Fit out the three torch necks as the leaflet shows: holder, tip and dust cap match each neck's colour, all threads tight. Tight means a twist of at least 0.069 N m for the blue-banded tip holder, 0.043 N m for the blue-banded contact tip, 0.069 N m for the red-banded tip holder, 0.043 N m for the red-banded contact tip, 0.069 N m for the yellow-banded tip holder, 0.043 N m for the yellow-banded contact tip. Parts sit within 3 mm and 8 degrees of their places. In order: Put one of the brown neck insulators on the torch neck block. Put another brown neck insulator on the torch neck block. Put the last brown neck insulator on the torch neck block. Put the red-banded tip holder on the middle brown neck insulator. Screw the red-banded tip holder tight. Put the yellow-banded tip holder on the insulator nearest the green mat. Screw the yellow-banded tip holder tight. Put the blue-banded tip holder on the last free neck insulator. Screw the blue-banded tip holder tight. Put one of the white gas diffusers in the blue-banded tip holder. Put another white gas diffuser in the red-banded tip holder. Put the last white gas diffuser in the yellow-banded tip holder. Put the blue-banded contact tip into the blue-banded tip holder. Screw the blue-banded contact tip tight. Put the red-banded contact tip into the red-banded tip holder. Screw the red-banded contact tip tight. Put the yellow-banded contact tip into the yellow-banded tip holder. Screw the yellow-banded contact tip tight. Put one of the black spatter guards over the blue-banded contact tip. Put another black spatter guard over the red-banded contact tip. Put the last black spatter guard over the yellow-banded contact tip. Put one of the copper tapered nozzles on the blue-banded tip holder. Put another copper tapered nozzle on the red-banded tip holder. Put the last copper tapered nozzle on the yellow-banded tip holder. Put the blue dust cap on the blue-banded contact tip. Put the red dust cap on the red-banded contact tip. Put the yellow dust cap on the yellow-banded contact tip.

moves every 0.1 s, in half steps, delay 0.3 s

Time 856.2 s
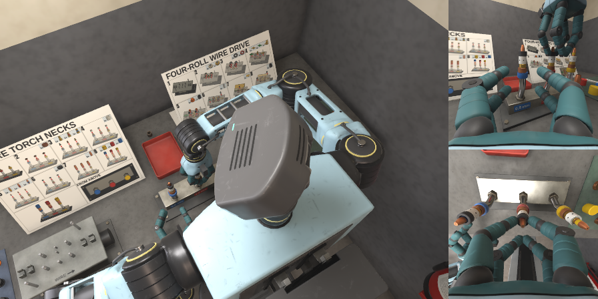C560 R478732358500600500585500552014t518485631i519515630m481505631r481494631e545680395 L458746334490478597599500511042t519529631i519470632m481471631r481529631e412705265

Rt500490500i500510500m500516500r500485500
Rt500492500
Rt500498500i500504500
Rm500506499
R502500499
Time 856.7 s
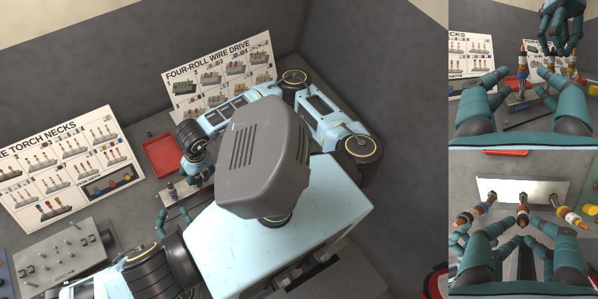C560 R478733358500600500585500552028t518477631i519521631m481514632r481485632e545680395 L458746334490478597599500511042t519529631i519470632m481471631r481529631e412705265

hold
Rm500501500
hold
hold
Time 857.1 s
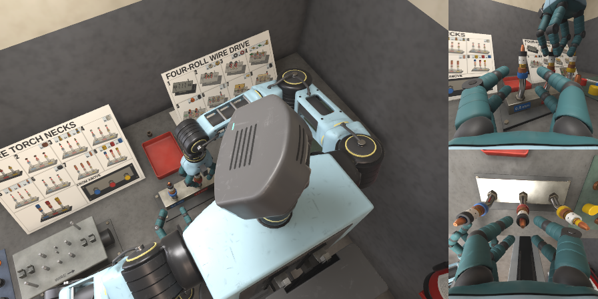C560 R478733358500600500585500552030t518477631i519524631m481523631r481477632e545680395 L458746334490478597599500511042t519529631i519470632m481471631r481529631e412705265

R504492498
R504482498
R504464498
R506448499
R522438506
R547436517
R578450533
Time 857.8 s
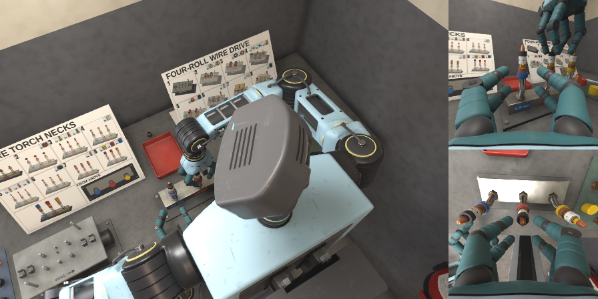C560 R478729358500600500585500552030t518477631i519524631m481523631r481477632e545678396 L458746334490478597599500511042t519529631i519470632m481471631r481529631e412705265

R606468547
R625484554
R632492556
R633502553
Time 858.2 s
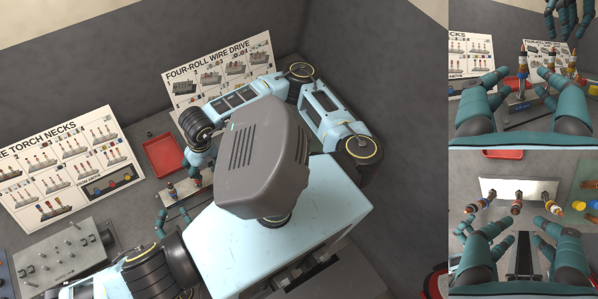C560 R485720361499600500585501552030t518477631i519523631m481523631r481477632e555674399 L458746334490478597599500511042t519529631i519470632m481471631r481529631e412705265

R631510554
R628520553
R626526554
R626530552
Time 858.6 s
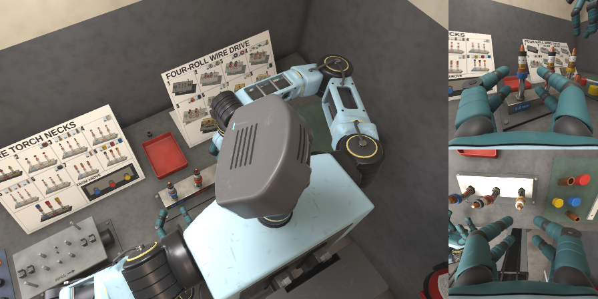C560 R505719370498600500585501552030t518477631i519523631m481523631r481477632e579674400 L458746334490478597599500511042t519529631i519470632m481471631r481529631e412705265

R626530552
R625530550
R625528550
R626530552
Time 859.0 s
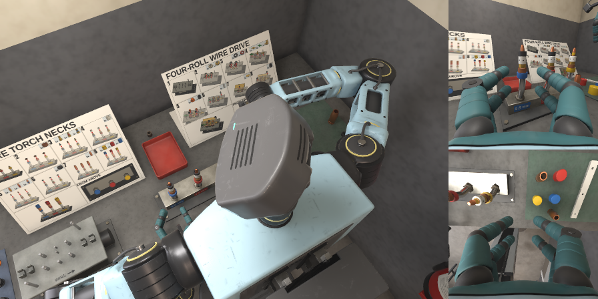C560 R525723379499600500585501552030t518477631i519523631m481523631r481477632e604672392 L458746334490478597599500511042t519529631i519470632m481471631r481529631e412705265

R626528554
R626528554
R626528554
R626528552
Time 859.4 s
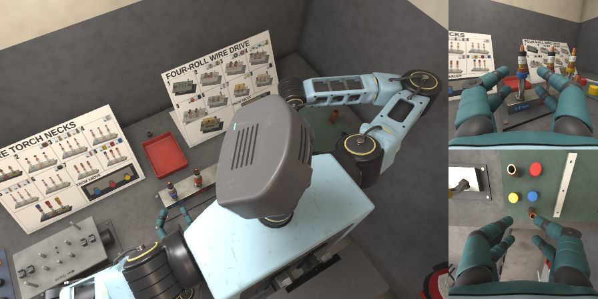C560 R548729389499600500585501552030t518477631i519523631m481523631r481477632e623667376 L458746334490478597599500511042t519529631i519470632m481471631r481529631e412705265

R627528551e539470415
R627528551
R627528551
R625528550
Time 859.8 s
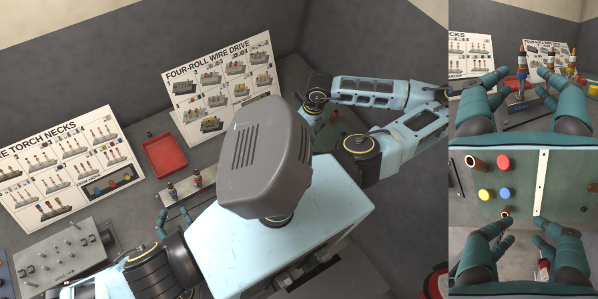C560 R565733396499600499585501552030t518477631i519523631m481523631r481477632e632660360 L458746334490478597599500511042t519529631i519470632m481471631r481529631e412705265

R623528551
R622530553e506496480
R621534556
R614546555
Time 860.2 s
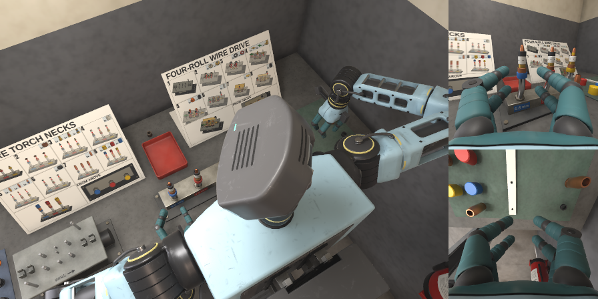C560 R586738405499600499585501552030t518477631i519523631m481523631r481477632e635657352 L458746334490478597599500511042t519529631i519470632m481471631r481529631e412705265

R602562547
R570580530
R540594515
R514594502
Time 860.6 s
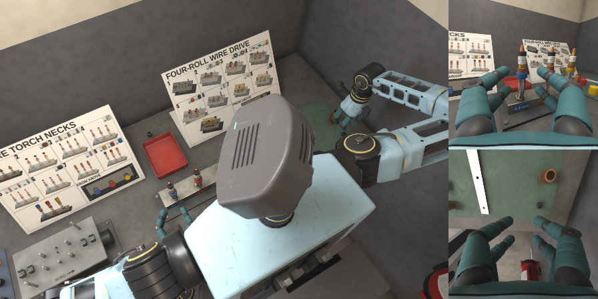C560 R607745415499600499585502552030t518477631i519523631m481523631r481477632e635658352 L458746334490478597599500511042t519529631i519470632m481471631r481529631e412704266

R501584497
R498564495
R496546495
R498526496
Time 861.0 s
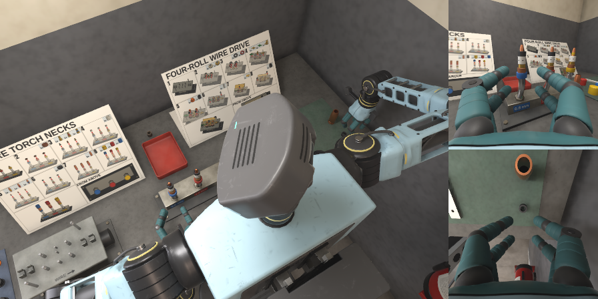C560 R612760417499600499585501552030t518477631i519523631m481523631r481477632e633661358 L458746334490478597599500511042t519529631i519470632m481471631r481529631e412704266

hold
hold
hold
hold
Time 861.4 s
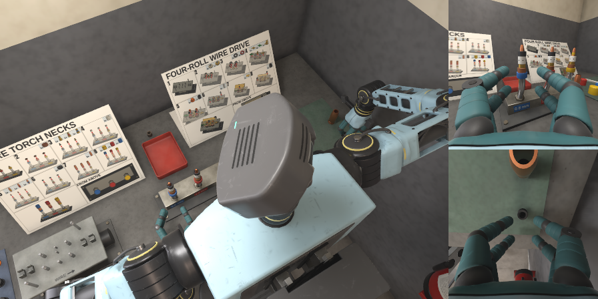C560 R612766417499600500585501552030t518477631i519523631m481523631r481477632e632662361 L458746334490478597599500511042t519529631i519470632m481471631r481529631e412704266

hold
hold
R497498497
R495498498
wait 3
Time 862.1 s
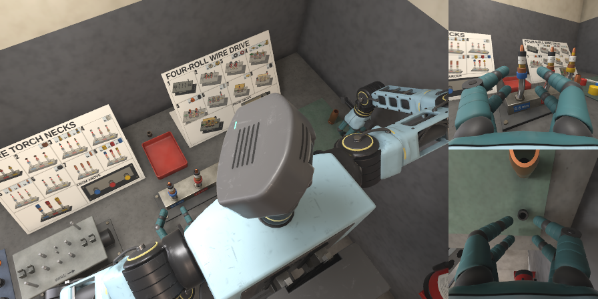C560 R612766417499600500585500552030t518477631i519523631m481523631r481477632e632662361 L458746334490478597599500511042t519529631i519470632m481471631r481529631e412704266

hold
R501504497
R500508496
R500512496
R500512496
R500512496
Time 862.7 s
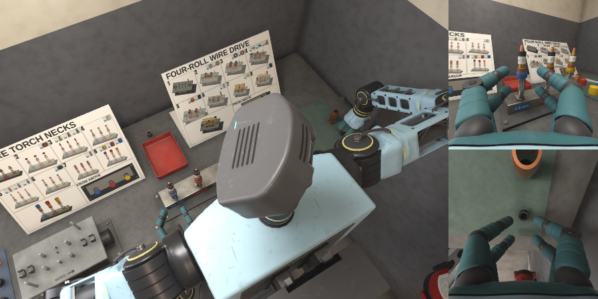C560 R612767417499600500585500552030t518477631i519523631m481523631r481477632e632662362 L458746334490478597599500511042t519529631i519470632m481471631r481529631e412704266

R498512496
R498512496
R498512496
R499512498
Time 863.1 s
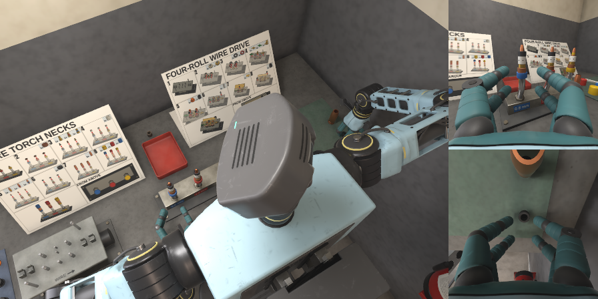C560 R612769416499600500585501552030t518477631i519523631m481523631r481477631e632663363 L458746334490478597599500511042t519529631i519470632m481471631r481529631e412704266

R499510498
R501508497
hold
R501502497
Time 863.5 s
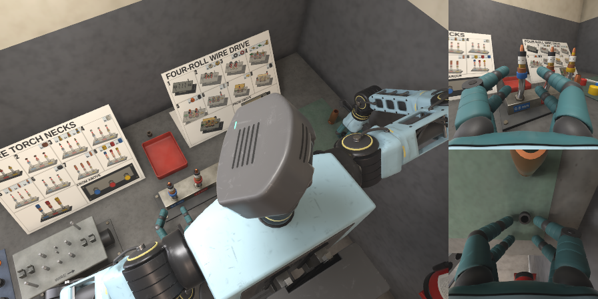C560 R611771416499600500585501552030t518477631i519523631m481523631r481477632e631664364 L458746334490478597599500511042t519529631i519470632m481471631r481529631e412704266

hold
hold
hold
hold
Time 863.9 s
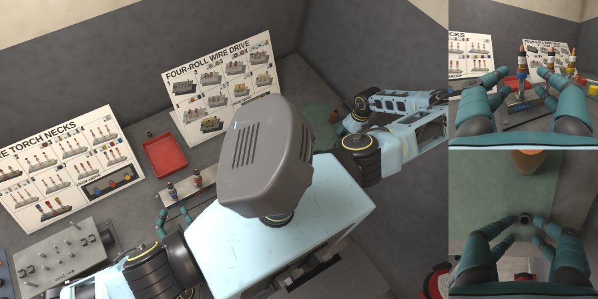C560 R612772416500600500585500552030t518477631i519523631m481523631r481477631e631664364 L458746334490478597599500511042t519529631i519470632m481471631r481529631e412704266

R500498500
hold
Rt500505500i500496500m500495500r500506499
hold
Rm500495500
Rt500505500i500496500m500495500r500505500
Ri500496500m500495500r500504500
Rt500505500m500495500r500504500
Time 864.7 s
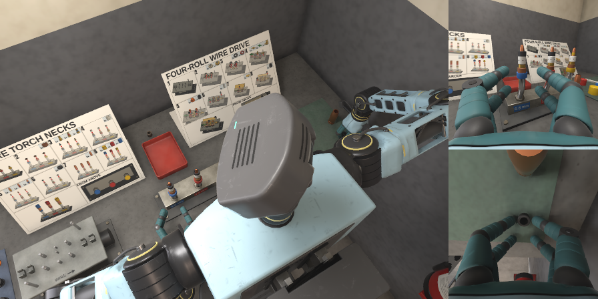C560 R612772416499600500585500552022t518482631i519520631m481519631r481482631e631664364 L458746334490478597599500511042t519529631i519470632m481471631r481529631e412704266

Rt500505500i500496500m500495500r500504500
Rt500499500i500501500m500495500r500504500
Rm500495500r500504500
Rm500495500r500504500
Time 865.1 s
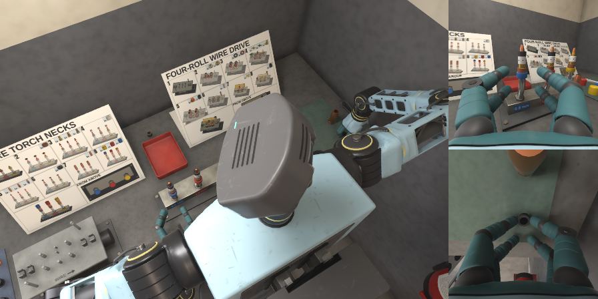C560 R612772416499600500585500552016t518486631i519518631m481513631r481486631e631664364 L458746334490478597599500511042t519529631i519470632m481471631r481529631e412704266

Rm500495500r500504500
Rm500495500r500504500
Rr500504500
Rt500501500i500499500m500499500r500501500
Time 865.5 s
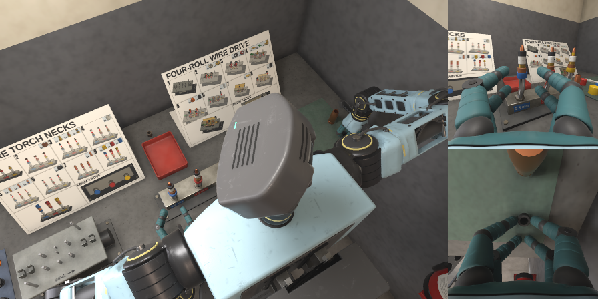C560 R612772416499600500585500552019t518484631i519519631m481508631r481491631e631664364 L458746334490478597599500511042t519529631i519470632m481471631r481529631e412704266

Rt500505498i500493498m500493496r500506497
Rt500505500i500496500m500498500r500504500
Rt500501500i500499500m500498499r500501499
Rt500503499i500495498m500493497r500507497
Rt500507497i500488496m500487494r500512494
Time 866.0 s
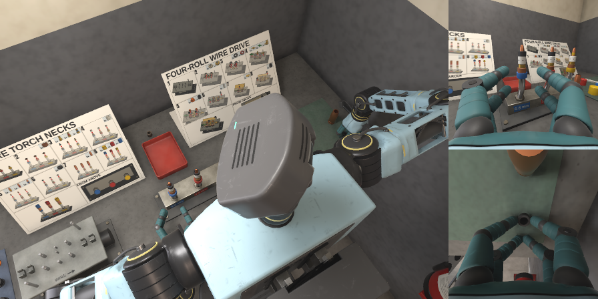C560 R612772416499600500585500552016t518485631i519518631m481505631r481493631e631664364 L458746334490478597599500511042t519529631i519470632m481471631r481529631e412704266

Rt500509496i500485494m500485492r500515492
Ri500486495r500514493
Ri500486495m500485493r500515493
R501496497
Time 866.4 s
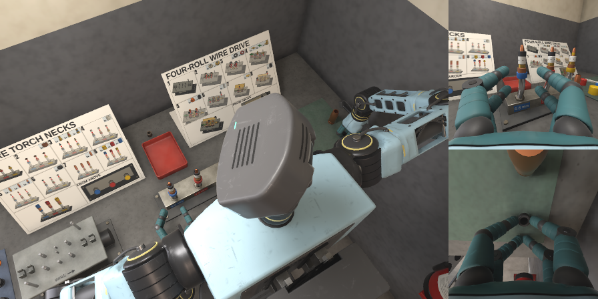C560 R612772416499600500585500552014t518486631i519517631m481505631r481493631e631664364 L458746334490478597599500511042t519529631i519470632m481471631r481529631e412704266

R499492498
R499488498
R499486498
R501484497
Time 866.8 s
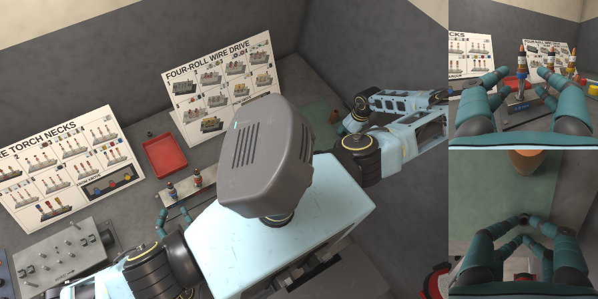C560 R612772416499600500585500552014t518487630i519517631m481504631r481494631e631664364 L458746334490478597599500511042t519529631i519470632m481471631r481529631e412704266

R500484496
hold
hold
hold
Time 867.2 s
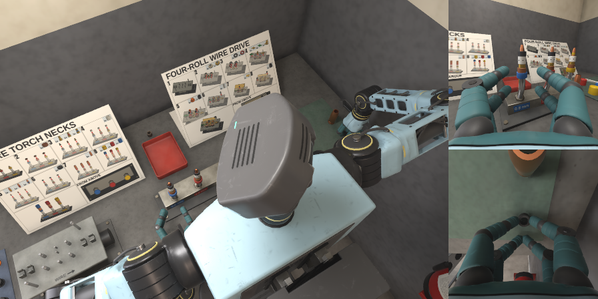C560 R612770416500600500585500552014t518487630i519517631m481504631r481493631e631663363 L458746334490478597599500511042t519529631i519470632m481471631r481529631e412704266

hold
hold
hold
hold
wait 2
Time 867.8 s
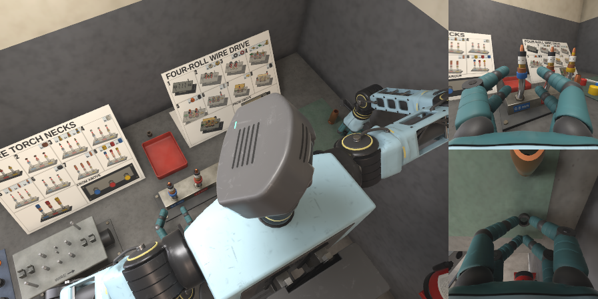C560 R612769416499600500585500552014t518487630i519517631m481504631r481493631e632663362 L458746334490478597599500511042t519529631i519470632m481471631r481529631e412704266

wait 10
R500492500
R500484500e504502489
R499468498
R498452496
R497430497
R497414497
R484398494500502500500
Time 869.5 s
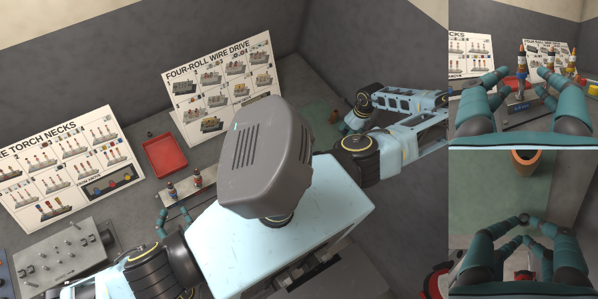C560 R612765416500600500585500552014t518487630i519517631m481504631r481493631e633662360 L458746334490478597599500511042t519529631i519470632m481471631r481529631e412705265

R467392489e514482457
R434404479500504500500
R406426471
R384448464498504501500
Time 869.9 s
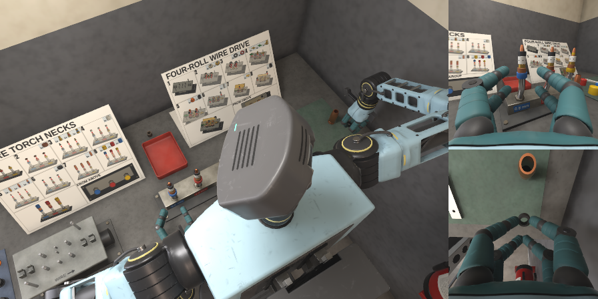C560 R610750415500600501586500552014t518487630i519517631m481504631r481493631e635658353 L459746334490478597599500511042t519529631i519470632m481471631r481529631e412705265

R373460460
R370466457498504501500
R370470457
R370470457500504500500
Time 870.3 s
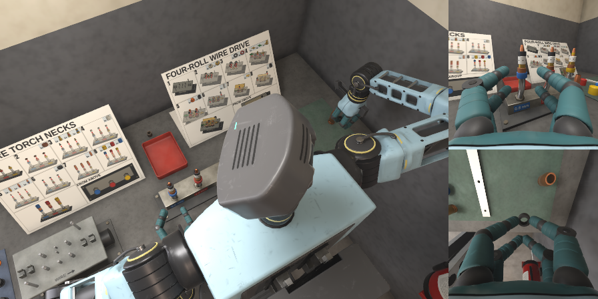C560 R591739410500600501587500550014t518487630i519517631m481504631r481493631e635657352 L458746334490478597599500511042t519529631i519470632m481471631r481529631e412705266

R369470460498504501500
R369470460
R370470457499504503500
R373468455
